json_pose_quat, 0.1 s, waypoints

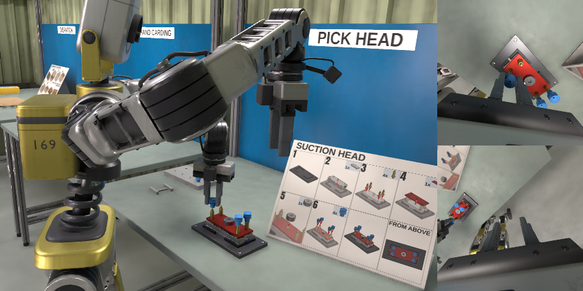R 379 -278 372, 0 0 -100, 0 -100 0, 40. L 331 98 100, -1 0 -100, 87 -49 -1, 22. Base. Camera 133 -929 563, 19 94 -27, 98 -19 3
{"right": {"position": [0.379, -0.278, 0.372], "rotation": [0.002, 1.000, 0.002, 0.001], "gripper": 0.040}, "left": {"position": [0.331, 0.098, 0.100], "rotation": [0.002, -0.864, -0.504, 0.002], "gripper": 0.022}, "base": [0.000, 0.000, 0.000]}

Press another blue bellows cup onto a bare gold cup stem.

{"right": {"rotation": [0.002, 1.000, -0.002, 0.000]}, "left": {"position": [0.331, 0.098, 0.088], "rotation": [0.002, -0.862, -0.507, 0.000], "gripper": 0.000}, "base": [-0.001, 0.000, 0.000]}
